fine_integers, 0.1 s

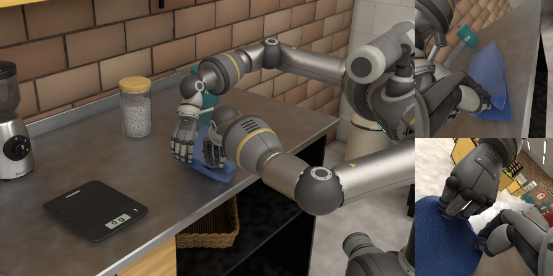R 763 -78 441, 6 3 -100, 21 98 4, 2, tips 14 26 105, 18 40 105, 3 40 106, -11 39 103, -24 40 92. L 674 -57 441, 0 -3 -100, -13 99 -3, 0, tips 11 -31 106, 18 -44 106, 6 -45 106, -11 -40 103, -23 -40 92. Camera 794 1092 1093, -6 -89 -45, -100 7 1
76272,-7796,44127,3271,30679,519,159,1362,2577,10464,1811,4030,10492,280,3962,10599,-1084,3868,10263,-2354,3995,9218,67447,-5664,44142,2040,-31342,403,43,1127,-3134,10565,1794,-4412,10609,576,-4462,10614,-1071,-4014,10319,-2280,-3981,9180

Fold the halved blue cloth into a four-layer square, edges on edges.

76450,-7075,42032,3417,30559,1407,0,1735,6206,8653,1510,1967,9371,443,2838,9973,-1074,3831,10247,-2345,3992,9218,67662,-4852,42044,2175,-31330,985,0,1783,-7024,8380,1554,-2155,9487,434,-3286,9999,-1088,-3861,10165,-2284,-3931,9177
